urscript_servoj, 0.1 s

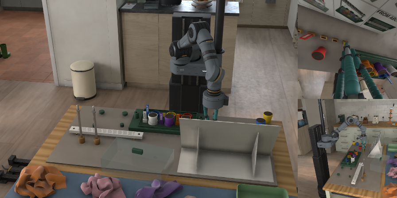R joints 11 -39 45 92 -13 50 -45, 574 171 84, 0 0 -100, 87 -49 0, 24. Torso joints 830. Base. Camera 2207 186 1141, -86 -17 -48, -19 98 -2
servoj([0.1837, -0.6881, 0.7845, 1.6106, -0.2248, 0.8725, -0.7814])
rq_move(207)
set_torso([0.830])
set_base([0.000, 0.000, 0.0000])

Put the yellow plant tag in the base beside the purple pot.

servoj([0.1907, -0.6984, 0.8216, 1.6243, -0.2061, 0.8091, -0.7612])
set_base([0.000, 0.000, -0.0002])
